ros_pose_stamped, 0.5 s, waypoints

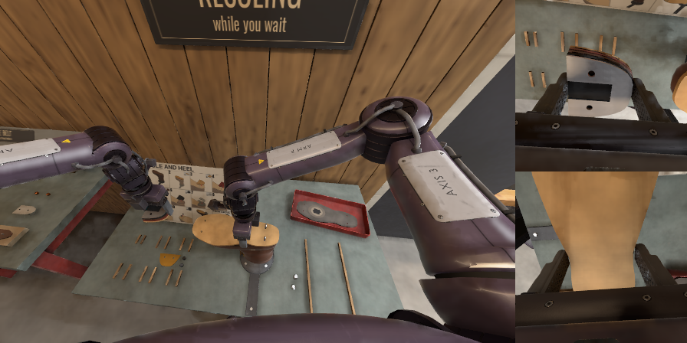R 381 18 238, 0 1 -100, 99 -17 0, 79. L 460 310 278, 0 0 -100, -18 -98 0, 71. Base. Camera 136 -3 800, 67 -5 -74, -7 -100 0
right_pose: {position: {x: 0.3811, y: 0.0177, z: 0.2383}, orientation: {x: -0.764, y: -0.646, z: -0.004, w: 0.003}}
right_gripper: {position: 0.0787}
left_pose: {position: {x: 0.4603, y: 0.3103, z: 0.2777}, orientation: {x: -0.996, y: 0.092, z: 0.001, w: 0.000}}
left_gripper: {position: 0.0707}
base: {forward: 0.0000, left: 0.0000, turn_left: 0.000}

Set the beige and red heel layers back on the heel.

right_pose: {position: {x: 0.3805, y: 0.0180, z: 0.2369}, orientation: {x: -0.763, y: -0.646, z: -0.005, w: 0.003}}
right_gripper: {position: 0.0947}
left_pose: {position: {x: 0.4575, y: 0.2987, z: 0.2786}, orientation: {x: -0.996, y: 0.092, z: 0.000, w: 0.001}}
left_gripper: {position: 0.0609}
base: {forward: -0.0001, left: 0.0003, turn_left: 0.000}
